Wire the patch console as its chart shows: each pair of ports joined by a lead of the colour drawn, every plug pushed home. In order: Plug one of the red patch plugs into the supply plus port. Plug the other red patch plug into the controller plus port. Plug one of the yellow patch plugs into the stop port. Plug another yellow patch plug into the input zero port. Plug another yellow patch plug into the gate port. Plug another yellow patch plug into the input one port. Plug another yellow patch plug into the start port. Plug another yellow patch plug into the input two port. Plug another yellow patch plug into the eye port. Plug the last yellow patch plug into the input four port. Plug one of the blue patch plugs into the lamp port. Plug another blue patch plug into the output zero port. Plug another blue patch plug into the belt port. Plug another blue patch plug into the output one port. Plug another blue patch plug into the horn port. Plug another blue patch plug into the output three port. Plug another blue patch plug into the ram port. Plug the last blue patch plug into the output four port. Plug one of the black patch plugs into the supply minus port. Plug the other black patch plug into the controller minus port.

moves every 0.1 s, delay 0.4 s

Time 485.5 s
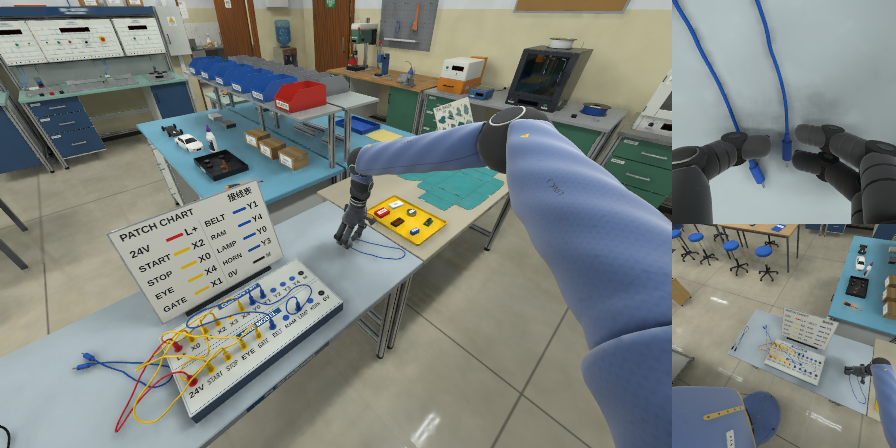C539 R513684449487599497435489425021t500476658i515520660m485520660e582549370 E498538

hold
hold
R497499500500498501500t500500501
R495499502500496501500
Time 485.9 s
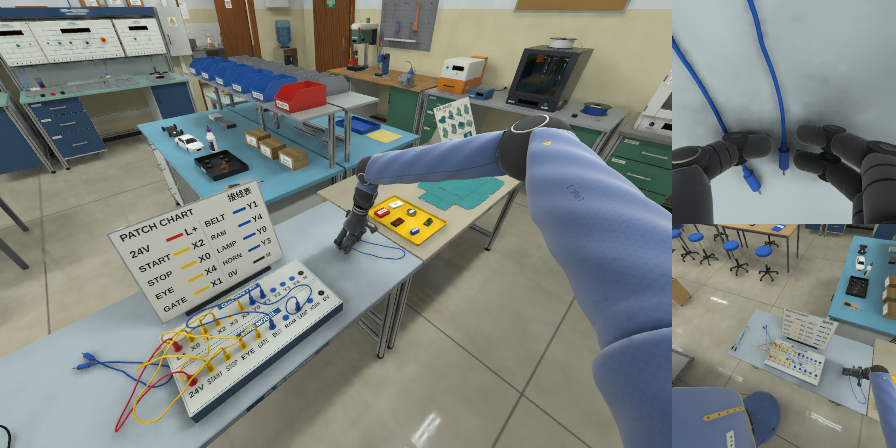C539 R512688448481598504435490425021t500477658i515521660m485521660e590553368 E498538

R494499503500496500500
R494499503500496500500t500499501
hold
hold
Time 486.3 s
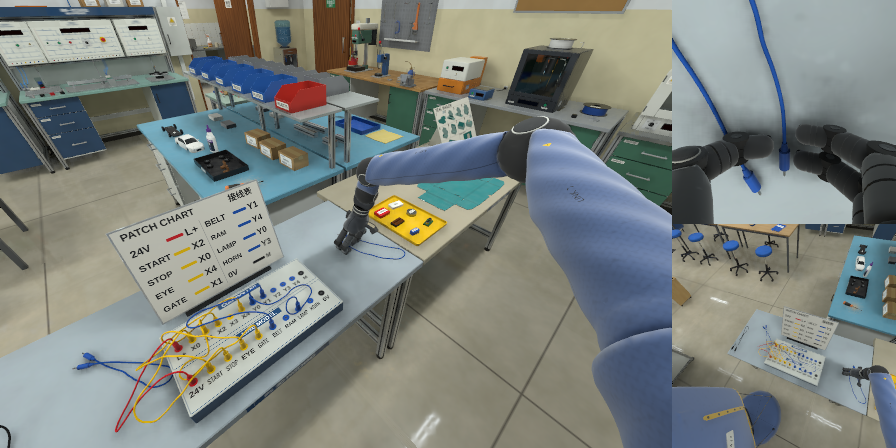C539 R511688448480598504436490424021t500478658i515521660m485521660e591553368 E498538

R499499499
hold
Rt500503501i500496500m500496500
Rt500504501i500495500m500495500
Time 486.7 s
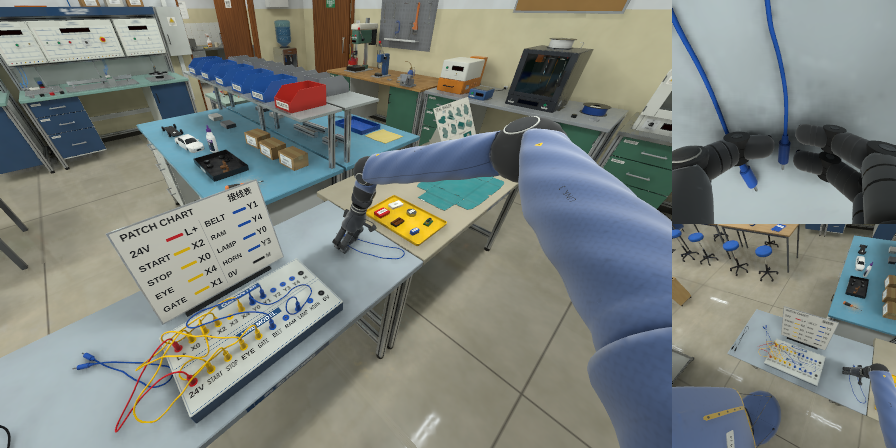C539 R510688450480598503440490421020t500478658i515521660m485521660e588553369 E498538

Ri500495500
Rt500503500i500495500m500495500
Rt500503500i500495500m500495500
Rt500503500i500495500m500495500
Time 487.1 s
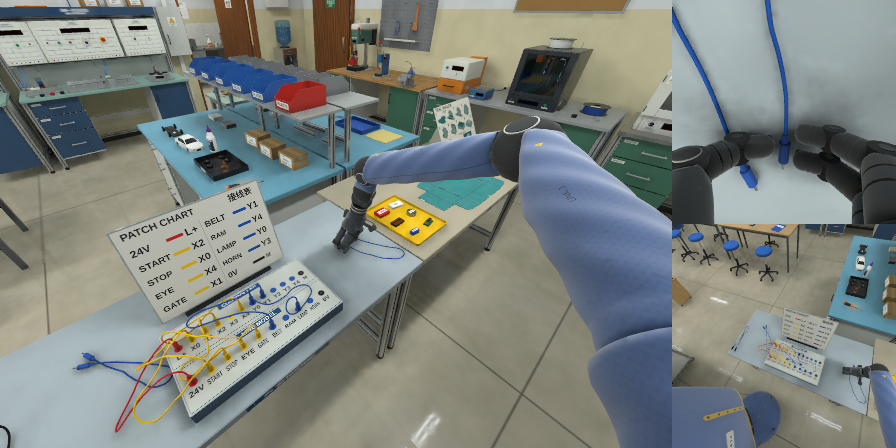C539 R510688450479598503440490421017t500480658i515519660m485520660e588553369 E498538

Rt500503500i500495500m500495500
Rt500499500i500495500m500501500
hold
Rt500503498i500498499m500497498
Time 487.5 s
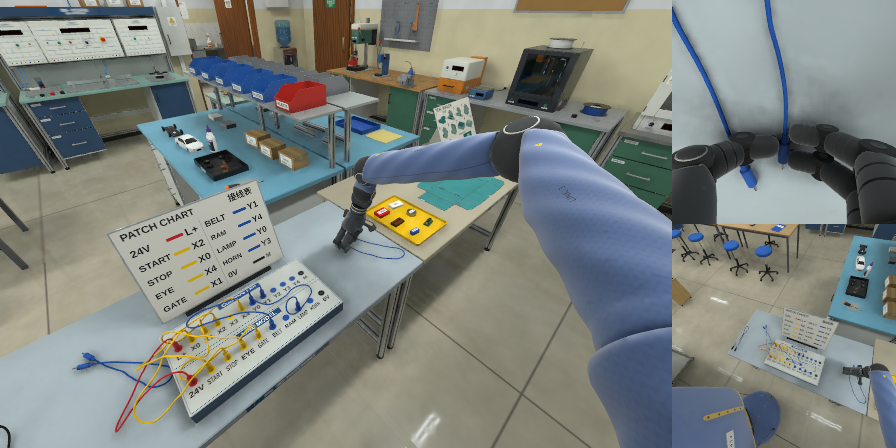C539 R509688450479598503440490421007t500484659i515513660m485514660e588553369 E498538

hold
hold
Rt500504498i500499499m500496499
Ri500498499
